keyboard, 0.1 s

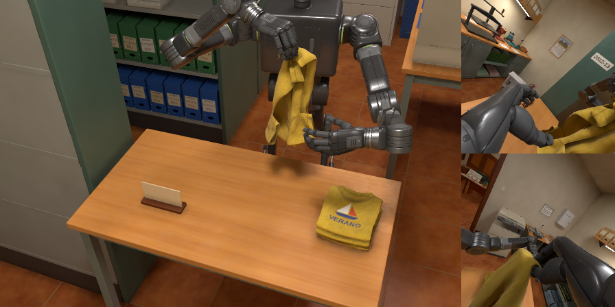R 143 707 1307, 39 89 -23, 67 -44 -60, 0, tips 18 38 125, 21 56 127, 4 51 128, -12 47 122, -28 49 110. L 216 865 1155, -55 19 81, 82 0 57, 83, tips 15 2 125, 21 -96 125, 4 -96 125, -12 -97 122, -27 -97 106. Base. Camera 1260, -3 64 77, 100 5 0

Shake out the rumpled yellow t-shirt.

R> d4 w1 q1 x1 L> a1 r2 w2 e1
